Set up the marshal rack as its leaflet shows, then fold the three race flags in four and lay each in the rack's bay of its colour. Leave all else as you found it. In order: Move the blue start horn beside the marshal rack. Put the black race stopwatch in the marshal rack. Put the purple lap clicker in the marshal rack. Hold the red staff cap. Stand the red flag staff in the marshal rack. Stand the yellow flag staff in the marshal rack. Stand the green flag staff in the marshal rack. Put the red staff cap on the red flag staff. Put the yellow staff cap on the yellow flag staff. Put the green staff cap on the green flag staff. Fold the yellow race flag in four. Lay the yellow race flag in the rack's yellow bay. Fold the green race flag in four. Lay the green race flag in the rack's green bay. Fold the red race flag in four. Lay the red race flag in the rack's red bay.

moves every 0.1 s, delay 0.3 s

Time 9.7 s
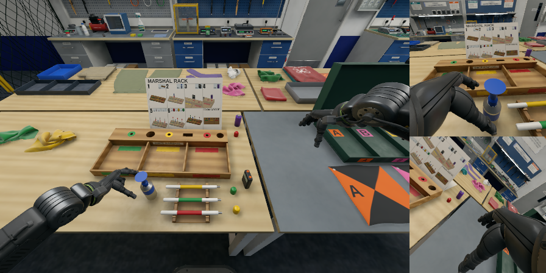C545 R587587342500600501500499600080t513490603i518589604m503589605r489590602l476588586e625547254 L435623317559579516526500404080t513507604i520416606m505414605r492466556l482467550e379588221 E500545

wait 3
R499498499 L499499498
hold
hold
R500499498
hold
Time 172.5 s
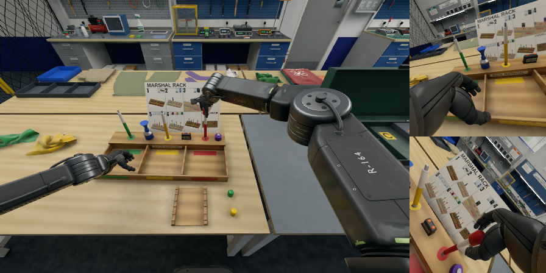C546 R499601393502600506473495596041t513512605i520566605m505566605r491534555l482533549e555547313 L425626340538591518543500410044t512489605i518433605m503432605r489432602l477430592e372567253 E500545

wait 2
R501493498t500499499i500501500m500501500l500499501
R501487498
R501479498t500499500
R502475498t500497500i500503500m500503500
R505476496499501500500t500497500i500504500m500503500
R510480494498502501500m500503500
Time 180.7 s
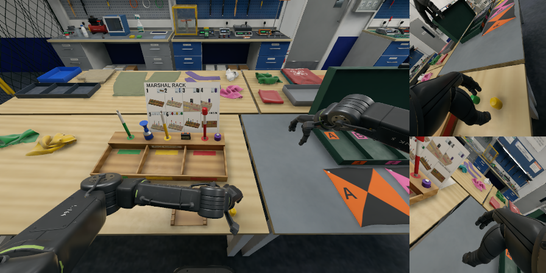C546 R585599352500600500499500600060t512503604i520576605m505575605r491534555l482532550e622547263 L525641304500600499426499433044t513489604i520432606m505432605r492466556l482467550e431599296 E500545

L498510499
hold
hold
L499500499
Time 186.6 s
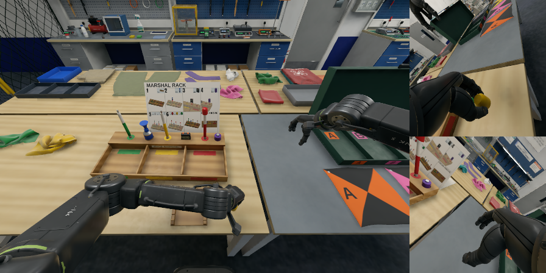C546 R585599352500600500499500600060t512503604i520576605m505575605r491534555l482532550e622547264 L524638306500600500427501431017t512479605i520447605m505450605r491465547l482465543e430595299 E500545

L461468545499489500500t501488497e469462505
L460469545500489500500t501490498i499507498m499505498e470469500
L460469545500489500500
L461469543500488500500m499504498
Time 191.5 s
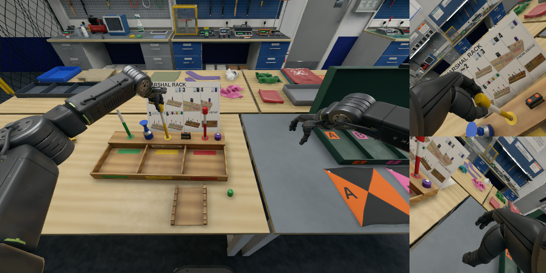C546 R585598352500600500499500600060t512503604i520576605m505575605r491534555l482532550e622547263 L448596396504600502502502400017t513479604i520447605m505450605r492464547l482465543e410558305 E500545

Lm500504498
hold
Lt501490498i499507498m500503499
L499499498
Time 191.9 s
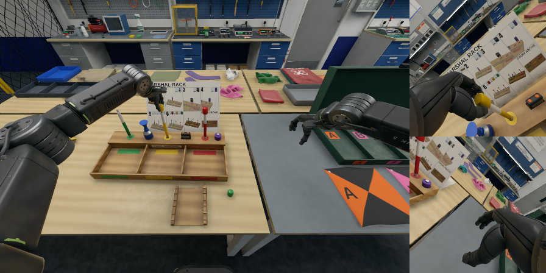C546 R585598352500600500499500600060t512503604i520576605m505575605r491534555l482532550e622547263 L448596396504600502502501400017t513478605i520447605m505450605r492464547l482465543e410558304 E500545

L499498498
L498498499
L498499499
L498500499
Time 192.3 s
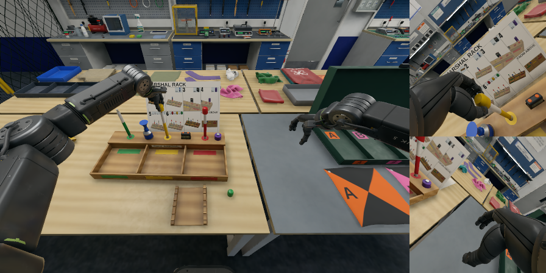C546 R585598352500600500499500600060t512503604i520576605m505575605r491534555l482532550e622547263 L448595396504600501502501400017t512478605i521447605m505450605r492464547l482465543e410558304 E500545

L500501499
L500502499
L500502499
L500503499
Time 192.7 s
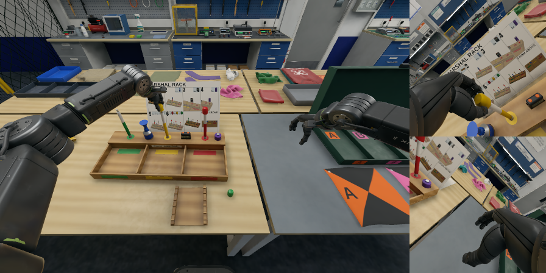C546 R585598352500600500499500600060t512503604i520576605m505575605r491534555l482532550e622547263 L448596396504600502502501400017t512478605i521447605m505450605r492464547l482465543e410558304 E500545

L500503499
L500504498
L500504498
L499504498
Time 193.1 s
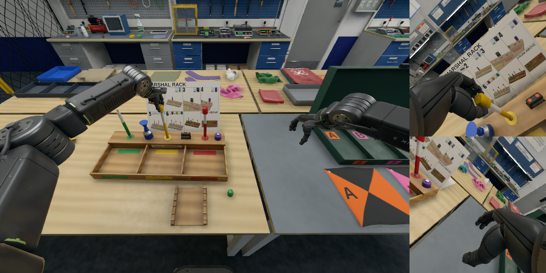C546 R585598352500600500499500600060t512503604i520576605m505575605r491534555l482532550e622547263 L448597396504600501502501400017t512478605i521447605m505450605r492464547l482465543e410558304 E500545

L499504499
L499504499
L500504499
L500504499
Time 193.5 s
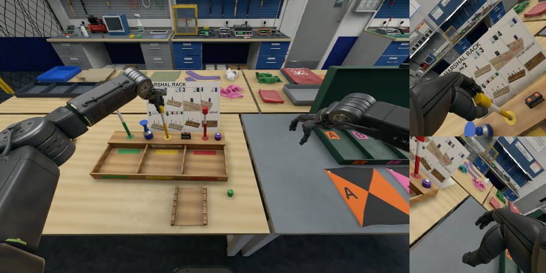C546 R585598352500600500499500600060t512503604i520576605m505575605r491534555l482532550e622547263 L448598396504600502502501400017t512478605i521447605m505450605r492464547l482465543e410559304 E500545

L500504499t502490498
Lt503488497i498508497m500504498
L499499499t503486496i498509497
Lm500504498
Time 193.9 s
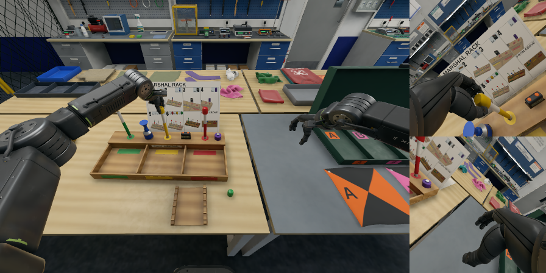C546 R585598352500600500499500600060t512503604i520576605m505575605r491534555l482532550e622547263 L448599396504600502502502400017t512478605i521447605m505450605r492464547l482465543e410559304 E500545

hold
hold
hold
hold
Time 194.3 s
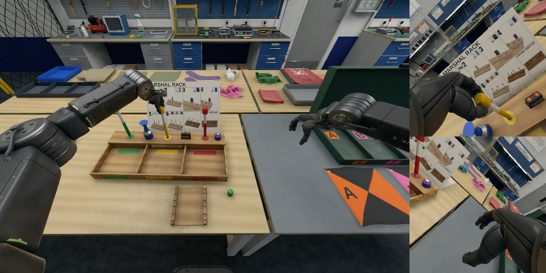C546 R585598352500600500499500600060t512503604i520576605m505575605r491534555l482532550e622547263 L448599396504600501502501400017t513478604i520447605m505450605r492464547l482465543e410559304 E500545

Lt501490498i498508498m500502500
L499498498
L499497498m500502499
L499496498
hold
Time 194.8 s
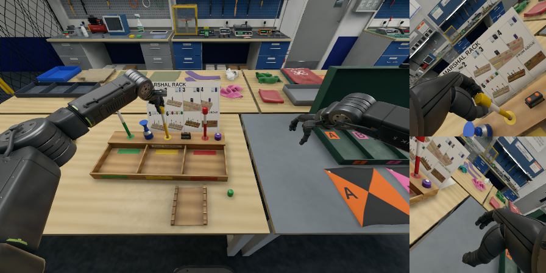C546 R585598352500600500499500600060t512503604i520576605m505575605r491534555l482532550e622547263 L448599396504600502502501400017t513478605i520447605m505450605r492464547l482465543e410559304 E500545

L499497499
hold
hold
hold
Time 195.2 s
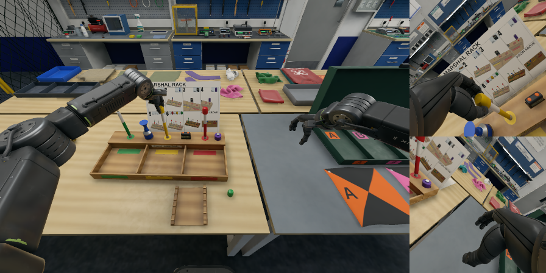C546 R585598352500600500499500600060t512503604i520576605m505575605r491534555l482532550e622547263 L448598396504600502502501400017t513479605i520447605m505450605r492464547l482465543e410559304 E500545

hold
L500500498
L500501498
L500502499
L499503499
hold
L499502499
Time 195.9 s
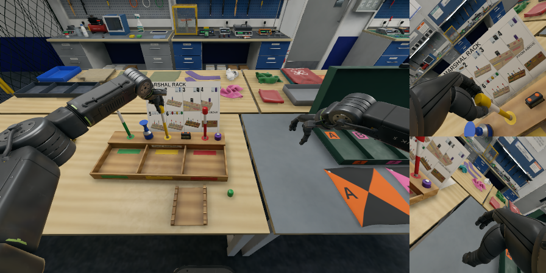C546 R585598352500600500499500600060t512503604i520576605m505575605r491534555l482532550e622547263 L448598396504600502502501400017t513479605i520447605m505450605r492464547l482465543e410559304 E500545

hold
Lt500490497
hold
hold
Lt500493499i499505499
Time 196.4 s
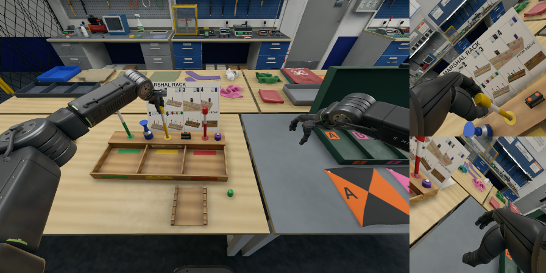C546 R585598352500600500499500600060t512503604i520576605m505575605r491534555l482532550e622547263 L448599396504600502502502400017t513479605i520447605m505450605r492464547l482465543e410560304 E500545

Lt500498500i500501500m500501500
Lt500501500i500499500m500499500
Lt500501500i500498500m500498500
Lt500502500i500498500m500497500
Lt500502500i500497500m500497500
Lt500505500i500494500m500492500r500500501l500500501
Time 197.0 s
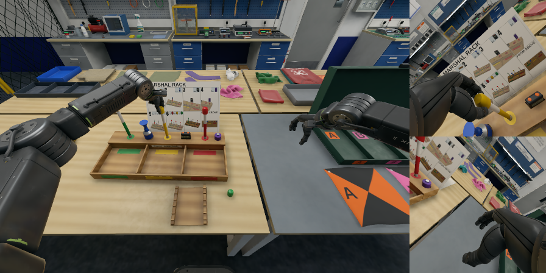C546 R585598352500600500499500600060t512503604i520576605m505575605r491534555l482532550e622547263 L448599396504600501502501400021t512481605i520446606m505449605r492464547l482465543e410560304 E500545

Lt500503500m500492500r500502505l500501503
Lt501500500r500501504
Lt500498500l501502504
Lt500501500i500497500m500496500r500500502l500500503
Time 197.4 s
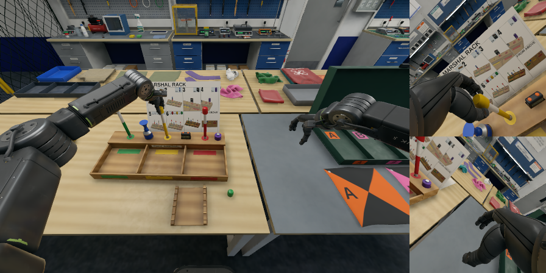C546 R585598352500600500499500600060t512503604i520576605m505575605r491534555l482532550e622547263 L448599396504600501502501400030t512484605i520441606m505442605r492465548l482465544e410560304 E500545

Lt500506500i500493500m500493500
Lt500506500m500494500r500500502l500500501
Lr500500502l500500501
hold
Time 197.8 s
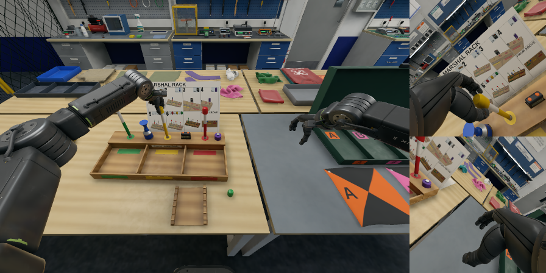C546 R585598352500600500499500600060t512503604i520576605m505575605r491534555l482532550e622547263 L448599396504600502502501400038t512486605i520435606m505435605r492466552l481466548e410560304 E500545

Lr500500502
Ll501500501
hold
hold
Ll500501501
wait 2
L499493498
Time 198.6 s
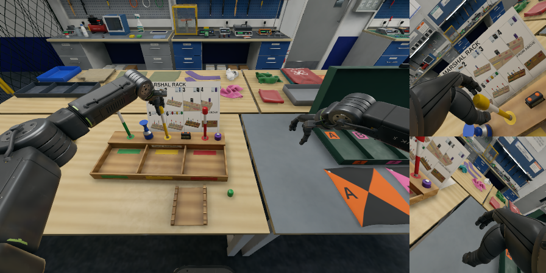C546 R585598352500600500499500600060t512503604i520576605m505575605r491534555l482532550e622547263 L448599396504600502502501400043t512489605i520433606m505433605r492466555l482467550e410560304 E500545

L500486498
L499478498
L500475497500501500500
L503477488500503500500
L508483477500506501500
L514488461499508502500
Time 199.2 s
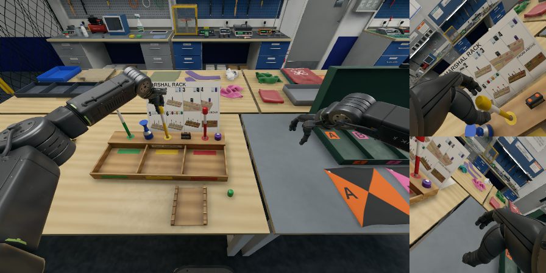C546 R585598352500600500499500600060t512503604i520576605m505575605r491534555l482532550e622547263 L448595396504600502502501400043t512489605i520433606m505433605r492466555l482467550e410557304 E500545

L519492449499510503500e474496484
L524496442499511503500
L528501442499512502500
L533505448498513501500
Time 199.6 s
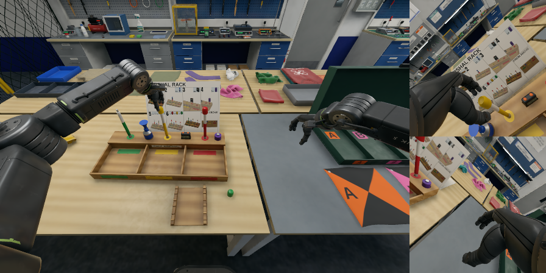C546 R585598352500600500499500600060t512503604i520576605m505575605r491534555l482532550e622547263 L451590388503600501496502400043t513489605i520433606m505433605r492466555l482467550e404556301 E500545

L536509455498515500500
L540514460498515500500
L543519463499516500500
L545525464499516500500
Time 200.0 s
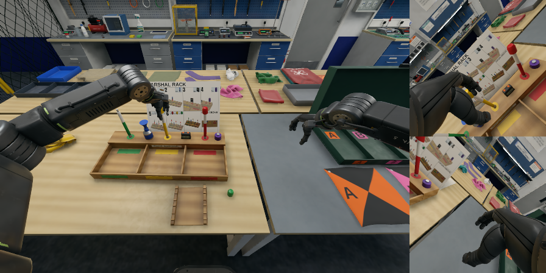C546 R585598352500600500499500600060t512503604i520576605m505575605r491534555l482532550e622547263 L460590372500600501483501402043t513489605i520433606m505433605r492466555l482467550e399556297 E500545

L546528465499516500500e512514507
L546532466499515499500e514514508
L546534467500515499500
L547538468500515499500
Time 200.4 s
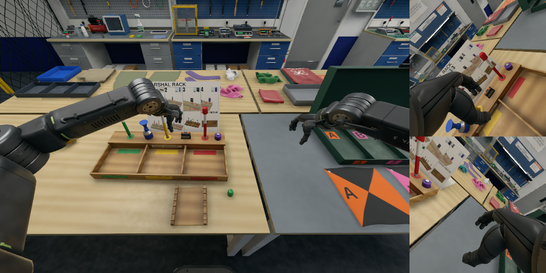C546 R585598352500600500499500600060t512503604i520576605m505575605r491534555l482532550e622547263 L474596360500600500466500406043t513489605i520433606m505433605r492466555l482467550e401560298 E500545

L547540469500515500500
L548540469500515500500
L548538469500515500500
L547535468500515499500
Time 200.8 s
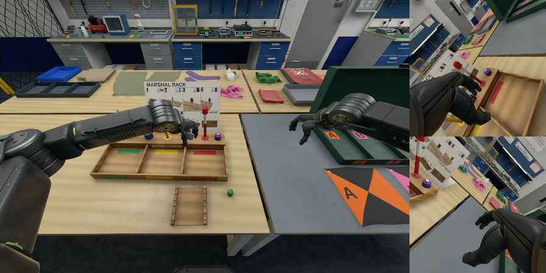C546 R585598352500600500499500600060t512503604i520576605m505575605r491534555l482532550e622547263 L489607350500600500451500413043t513489605i520433606m505433605r492466555l482467550e407566301 E500545

L545534468500514499500
L544534466500512499500e531523505
L543535464500510499500e534523504
L542536461500508500500
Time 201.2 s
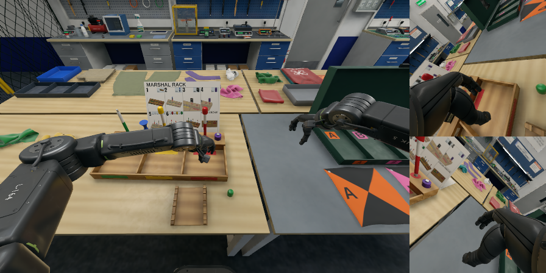C546 R585598352500600500499500600060t512503604i520576605m505575605r491534555l482532550e622547263 L504620340499600500437500422043t513489605i520433606m505433605r492466555l482467550e416574304 E500545

L539538461500508500500
L532536467500508499500
L524534476500507499500
L514531485500505499500
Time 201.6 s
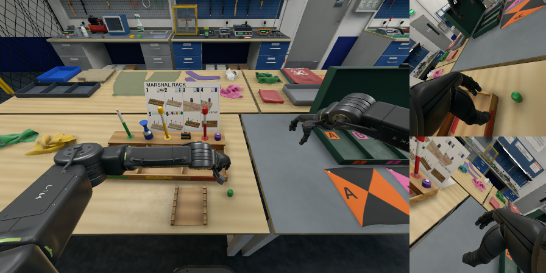C546 R585598352500600500499500600060t512503604i520576605m505575605r491534555l482532550e622547263 L518631329500600500429500429043t513489605i520433606m505433605r492466555l482467550e427582305 E500545

L507528493
L502522497
L499516499
hold
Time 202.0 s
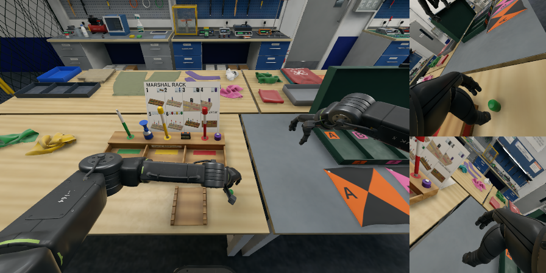C546 R585598352500600500499500600060t512503604i520576605m505575605r491534555l482532550e622547263 L526642322500600499424500435043t513489605i520433606m505433605r492466555l482467550e432589303 E500545

hold
hold
hold
hold
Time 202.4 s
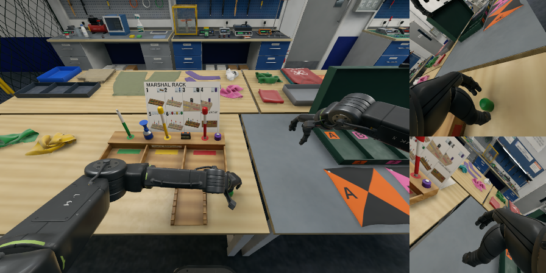C546 R585598352500600500499500600060t512503604i520576605m505575605r491534555l482532550e622547263 L526648321500600500424500435043t513489605i520433606m505433605r492466555l482467550e432591302 E500545

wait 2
L500503499t500498500i500501500m500501500
L500506499t500493499i500504499m500503499l500500499
L500511499t500498500i500501500m500501500e504502500
L500514500t500493499i500504499m500503499
L499514500t500501500i500501500m500501500l501500500
L499511500500500501500i500501500
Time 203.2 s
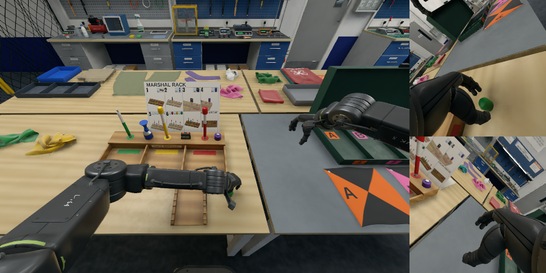C546 R585598352500600500499500600060t512503604i520576605m505575605r491534555l482532550e622547263 L526649322500600500424500435038t513485604i520435605m505435605r492466555l482467550e433592302 E500545

L499507499m500500501
Li500499500
hold
hold
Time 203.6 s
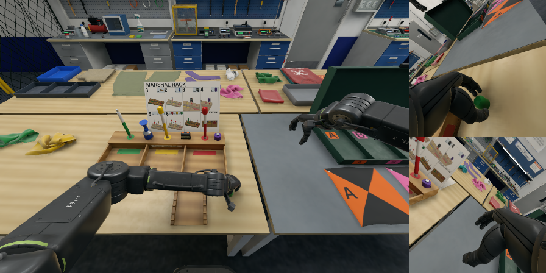C546 R585598352500600500499500600060t512503604i520576605m505575605r491534555l482532550e622547263 L526653322499600499424499435036t512485604i520436605m505436605r492466555l482467550e434593301 E500545

hold
Lt500495500i500505500m500505500
hold
Lm500505500
Lt500497500i500505500m500505500
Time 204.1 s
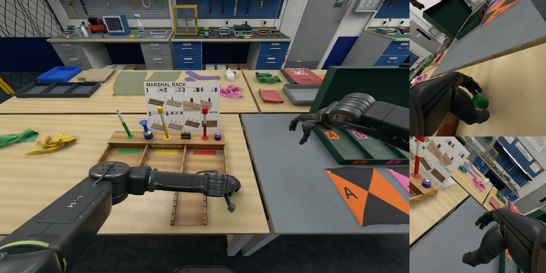C546 R585598352500600500499500600060t512503604i520576605m505575605r491534555l482532550e622547263 L526654322499600499424499435033t513484604i520437605m505438605r492466555l482467550e434593301 E500545

Lt500497500m500505500
Lt500497500i500505500m500505500
Lt500497500i500505500m500505500
Lt500501500m500501500
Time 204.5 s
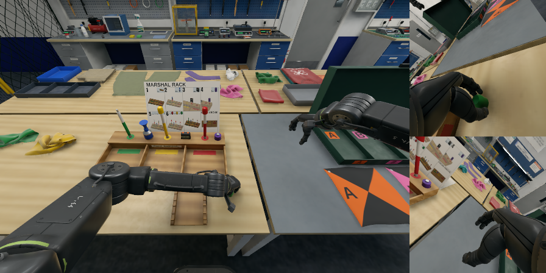C546 R585598352500600500499500600060t512503604i520576605m505575605r491534555l482532550e622547263 L526654322499600499424499435024t513480604i520443605m505443605r492466555l482467550e434593301 E500545

Li500505500
Li500505500
Li500505500
Lt500498500i500501500m500502500
